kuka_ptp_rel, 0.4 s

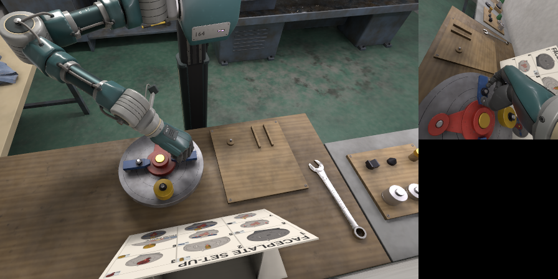R joints 94 74 -109 118 98 -42 -24, 444 -186 109, 0 -1 -100, 48 88 -1, 14, tips 14 27 125, 15 67 125, 6 44 71, -10 40 65, -21 39 59. Torso joints 752. Base. Camera 840 -230 734, -55 19 -82, 30 95 2

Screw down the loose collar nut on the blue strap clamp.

PTP_REL {A1 -5.06, A2 -9.34, A3 7.00, A4 -14.20, A5 21.48, A6 -22.01, A7 -47.15}
GRIP(14.2)
SET_middle({middle_x 0.0, middle_y -0.2, middle_z 1.6})
SET_ring({ring_x 0.1, ring_y 0.0, ring_z 1.4})
